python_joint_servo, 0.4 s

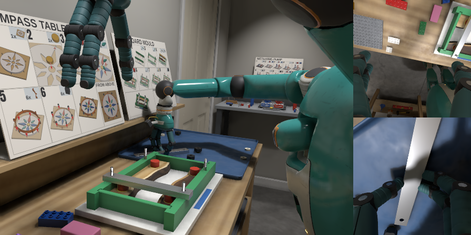R joints 78 64 -62 80 86 -87 66, 550 -322 881, 0 0 -100, 83 -55 0, 24, tips 0 -21 144, 12 23 146, -12 16 146. L joints 115 79 -66 83 -72 116 -54, 470 336 1199, 0 0 -100, 0 -100 0, 126, tips 0 75 145, 12 -74 147, -12 -74 147. Torso joints 459. Base. Camera 298 702 1218, 19 -96 -19, -98 -20 5
right.servo_j([1.360, 1.120, -1.077, 1.404, 1.493, -1.514, 1.154])
right.gripper.move(0.024)
right.move_thumb(0.000, -0.021, 0.144)
right.move_index(0.012, 0.023, 0.146)
right.move_middle(-0.012, 0.016, 0.146)
left.servo_j([2.009, 1.379, -1.155, 1.454, -1.249, 2.016, -0.945])
left.gripper.move(0.126)
left.move_thumb(0.000, 0.075, 0.145)
left.move_index(0.012, -0.074, 0.147)
left.move_middle(-0.012, -0.074, 0.147)
torso.move(0.459)
base.move(0.000, 0.000, 0.000)

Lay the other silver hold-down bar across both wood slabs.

right.servo_j([1.375, 1.136, -1.065, 1.423, 1.506, -1.540, 1.160])
right.gripper.move(0.008)
right.move_thumb(0.000, 0.010, 0.128)
right.move_index(0.012, -0.003, 0.136)
right.move_middle(-0.012, -0.010, 0.133)
left.servo_j([2.009, 1.381, -1.155, 1.455, -1.248, 2.016, -0.945])
